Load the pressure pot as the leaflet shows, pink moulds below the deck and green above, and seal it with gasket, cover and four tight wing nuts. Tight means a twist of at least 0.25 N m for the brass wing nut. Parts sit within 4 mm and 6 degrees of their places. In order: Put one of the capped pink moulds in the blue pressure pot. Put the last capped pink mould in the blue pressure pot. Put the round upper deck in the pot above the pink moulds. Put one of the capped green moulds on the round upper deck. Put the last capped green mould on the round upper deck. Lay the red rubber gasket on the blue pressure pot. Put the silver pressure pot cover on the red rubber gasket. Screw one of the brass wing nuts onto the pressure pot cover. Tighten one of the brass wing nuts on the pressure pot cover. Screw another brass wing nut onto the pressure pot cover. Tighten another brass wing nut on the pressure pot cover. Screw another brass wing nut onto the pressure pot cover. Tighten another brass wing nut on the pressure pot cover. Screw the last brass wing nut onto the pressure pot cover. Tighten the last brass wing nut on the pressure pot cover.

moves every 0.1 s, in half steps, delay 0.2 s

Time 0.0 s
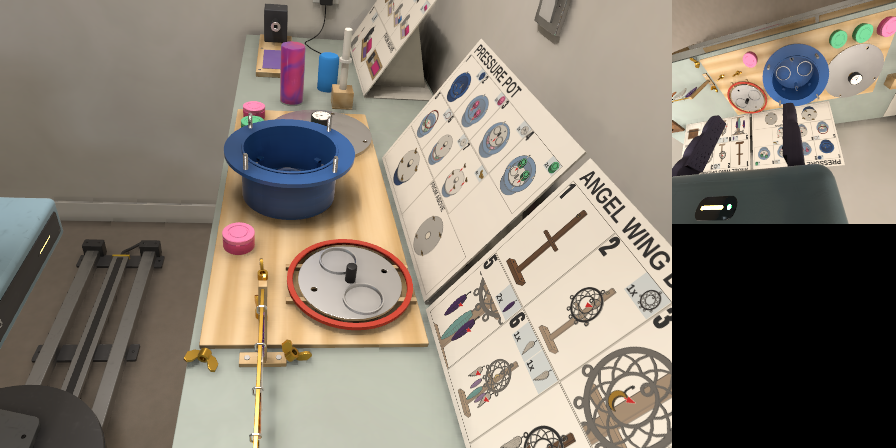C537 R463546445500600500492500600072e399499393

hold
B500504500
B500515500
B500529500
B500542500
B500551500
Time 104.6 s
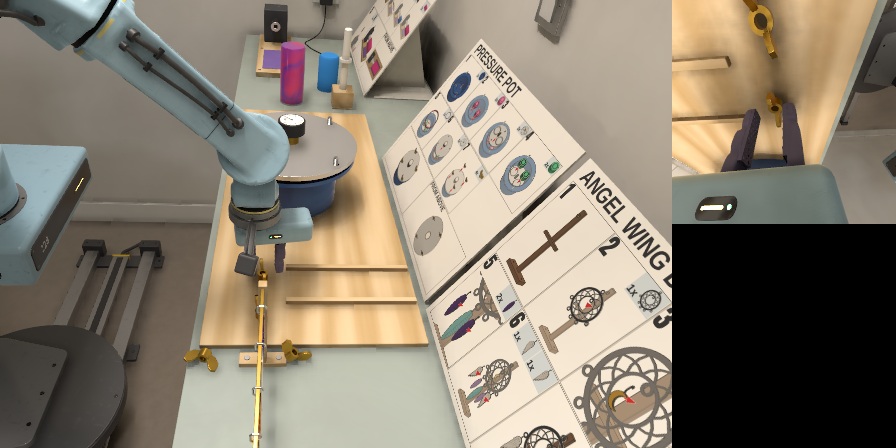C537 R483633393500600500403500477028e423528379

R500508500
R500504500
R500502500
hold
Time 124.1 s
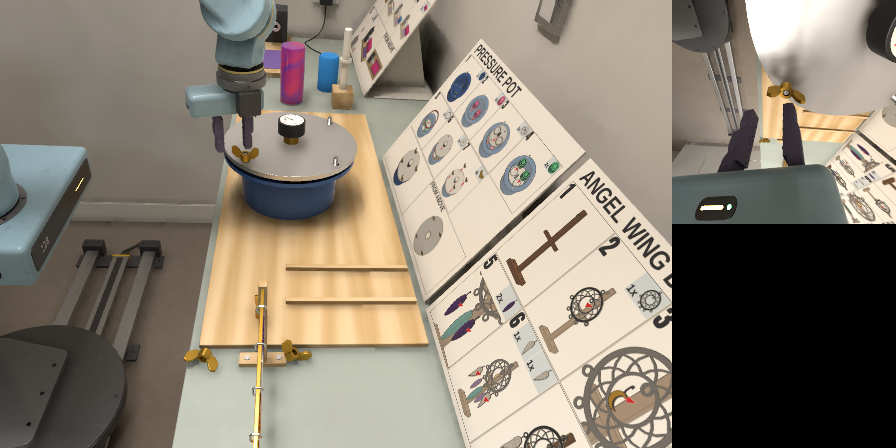C537 R474601429501600500591499541030e407503425

R500500500498396500500
R500500500498396500500e501502472
R500500500500396500500
R500500500500398500500
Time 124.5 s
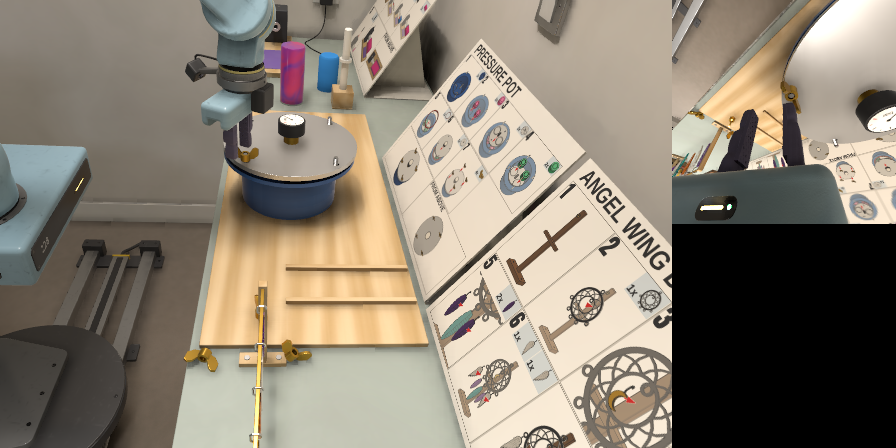C537 R474601429500600500526500597030e408503421

R500500502500398500500
R500500500500396500500
R500500498500396500500
R500500500500396500500
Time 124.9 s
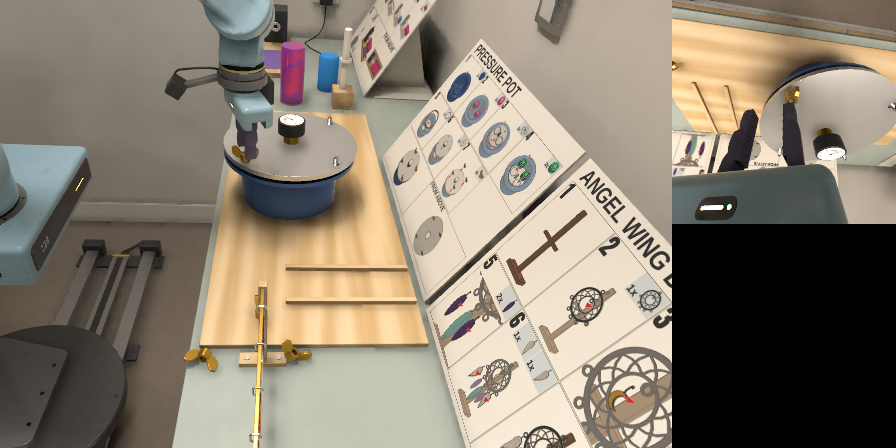C537 R474601429500600500451500587030e408504415

R500500500500398500500
R498500500500396500500
R498500500500396500500
R500502500502398500500e504512464
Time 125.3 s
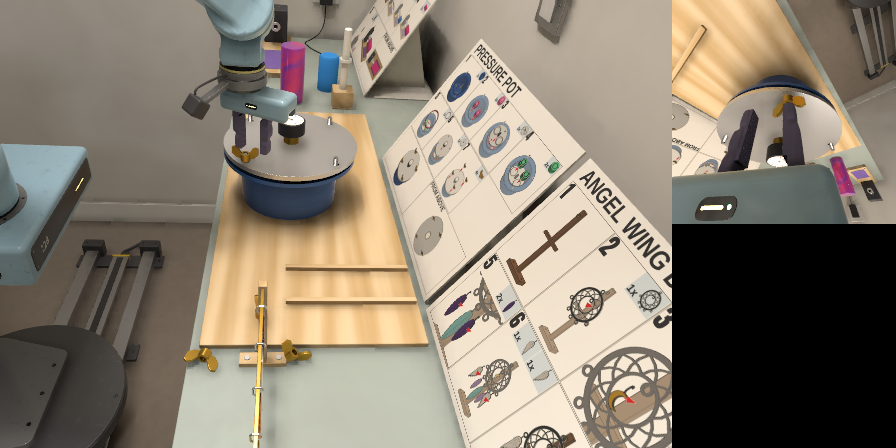C537 R474601429500600500403500526030e409505410

R500502500502398500500
R500500498500396500500
R500498500500394500500
R502498498500396500500
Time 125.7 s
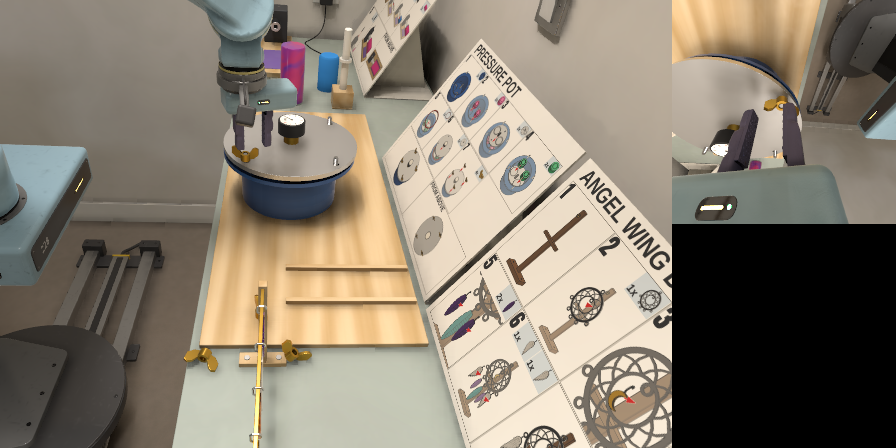C537 R474602429500600500413500451030e410508403

R500500500500398500500
R500502500500404500500
R500508500500438500500
R500516500e512512483
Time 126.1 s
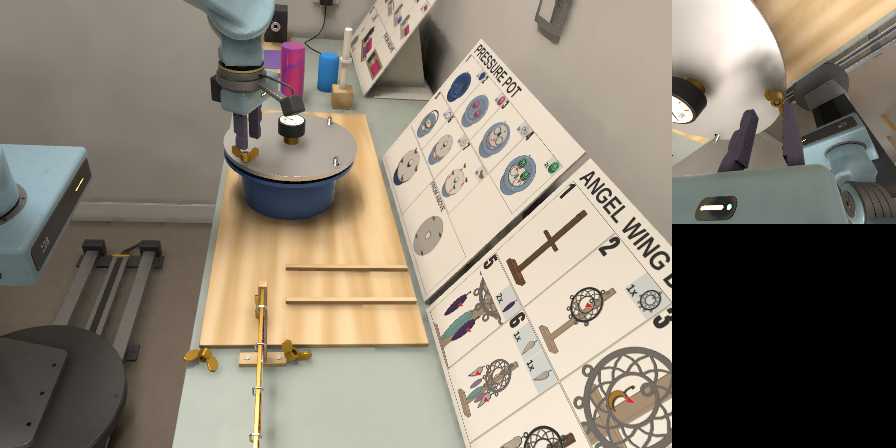C537 R474601429500600499473499404030e411510397

R500524502
R500528502
R500520504
R500510504
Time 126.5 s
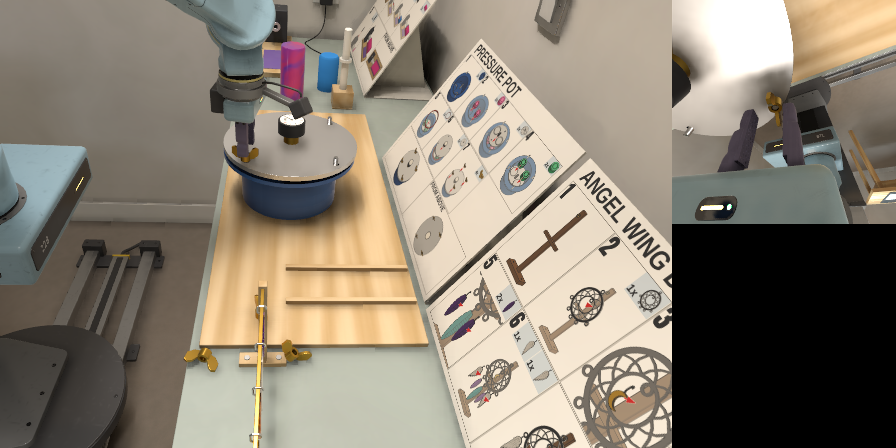C537 R474605429500600499491499400030e413513393

hold
hold
R500502500502500500470
hold
hold
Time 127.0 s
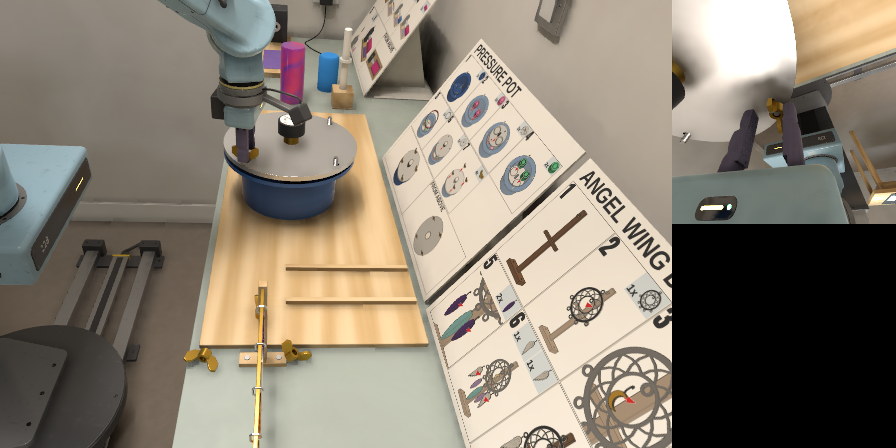C537 R474607429500600499490499400030e415514393

hold
hold
hold
hold
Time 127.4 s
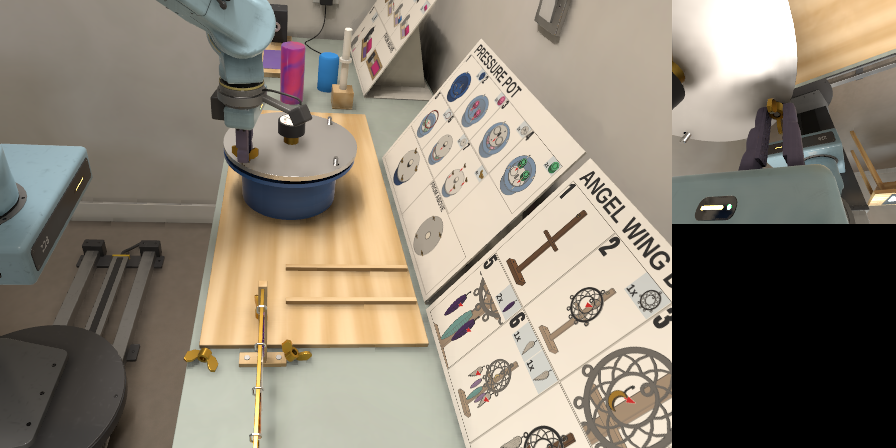C537 R474607430500600500490500400015e415514393

R500500500
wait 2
R500500500500508500500
R500500500500516500500
R500500500500526500500
R498500500500534500500
